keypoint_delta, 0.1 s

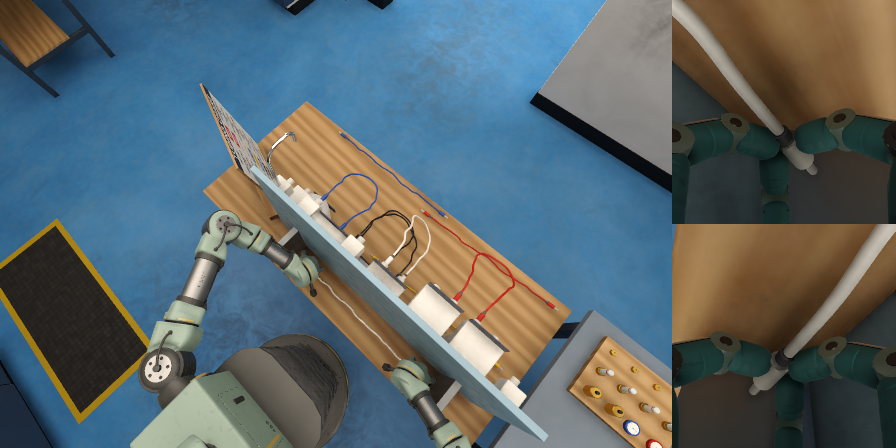R 216 1255 -116, 30 95 -7, 69 -17 70, 10, tips 0 -17 132, 9 6 131, -7 8 129. L -174 1254 269, -7 95 30, -69 17 -70, 9, tips 0 16 132, 9 -6 131, -4 -9 129. Base. Camera 1301, -5 94 33, 100 5 0

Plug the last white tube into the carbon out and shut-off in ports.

R475473480501499501487503487t500513491i488490488m504489495 L475474479502499499491503487t500487492i488509489m507511491 B500500500
